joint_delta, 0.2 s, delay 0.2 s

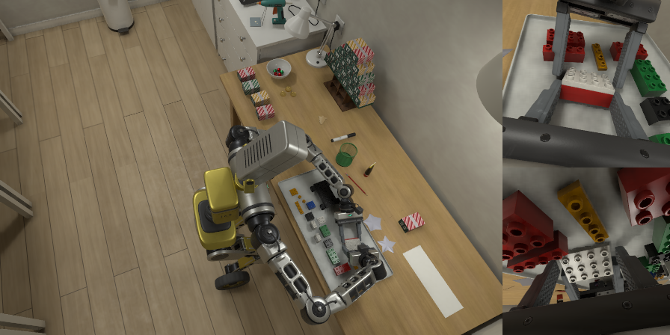R joints 76 73 -83 94 -57 69 -73, 440 -291 23, 6 62 -78, -99 10 0, 76. L joints 73 -4 -90 63 122 -35 123, 443 -253 20, -9 -87 -48, -99 11 -1, 63. Torso joints 230. Base. Camera -115 -569 1454, 14 46 -88, 97 -24 2

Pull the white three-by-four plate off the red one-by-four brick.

R498498499499499498499500 L500500500500500500500490
